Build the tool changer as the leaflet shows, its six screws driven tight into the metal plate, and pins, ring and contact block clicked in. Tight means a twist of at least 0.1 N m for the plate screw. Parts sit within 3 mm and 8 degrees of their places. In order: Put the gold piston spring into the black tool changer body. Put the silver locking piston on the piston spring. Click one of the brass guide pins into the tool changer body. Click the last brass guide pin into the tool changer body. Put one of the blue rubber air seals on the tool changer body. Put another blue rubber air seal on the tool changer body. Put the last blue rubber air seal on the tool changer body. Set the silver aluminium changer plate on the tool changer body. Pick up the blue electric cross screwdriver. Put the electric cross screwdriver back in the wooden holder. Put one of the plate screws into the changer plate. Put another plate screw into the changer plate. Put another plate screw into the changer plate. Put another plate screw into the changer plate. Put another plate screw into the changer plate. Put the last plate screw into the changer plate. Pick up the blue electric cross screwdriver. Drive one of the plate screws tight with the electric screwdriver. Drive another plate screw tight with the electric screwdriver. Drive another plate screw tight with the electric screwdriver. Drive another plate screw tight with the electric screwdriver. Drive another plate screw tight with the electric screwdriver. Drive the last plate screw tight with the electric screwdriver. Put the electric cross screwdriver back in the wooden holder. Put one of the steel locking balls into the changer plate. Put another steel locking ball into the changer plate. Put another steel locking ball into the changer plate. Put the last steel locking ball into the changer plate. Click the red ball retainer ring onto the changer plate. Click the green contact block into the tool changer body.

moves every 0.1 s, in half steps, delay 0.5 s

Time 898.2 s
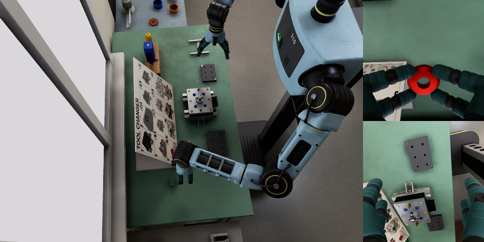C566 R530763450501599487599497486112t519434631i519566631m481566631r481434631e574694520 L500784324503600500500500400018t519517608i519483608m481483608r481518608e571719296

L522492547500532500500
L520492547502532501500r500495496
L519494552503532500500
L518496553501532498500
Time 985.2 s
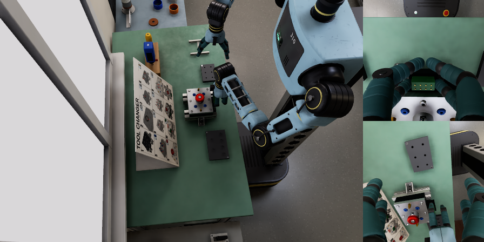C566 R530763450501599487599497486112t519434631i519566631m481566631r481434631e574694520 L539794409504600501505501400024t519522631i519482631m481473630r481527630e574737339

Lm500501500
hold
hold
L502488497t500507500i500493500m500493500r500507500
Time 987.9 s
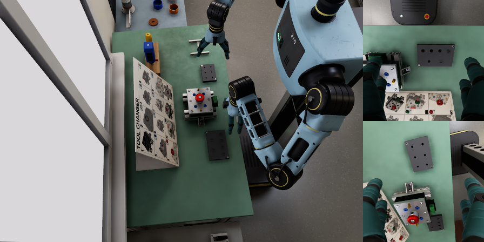C566 R530763450501599487599497486112t519434631i519566631m481566631r481434631e574694520 L547759370504600502505501400112t518566631i519434631m481434631r481565631e580728303

hold
hold
hold
hold
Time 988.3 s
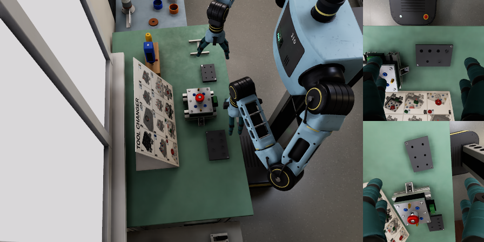C566 R530763450501599487599497486112t519434631i519566631m481566631r481434631e574694520 L547759370504600501505501400112t518566631i519434631m481434631r481565631e580728303

hold
hold
hold
hold
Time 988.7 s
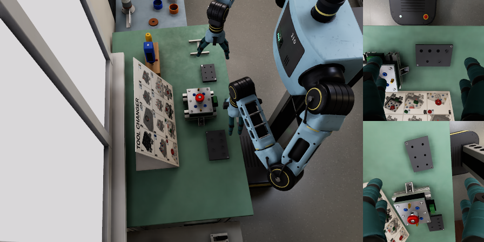C566 R530763450501599487599497486112t519434631i519566631m481566631r481434631e574694520 L547759370504600501505501400112t518566631i519434631m481434631r481565631e580728303

done
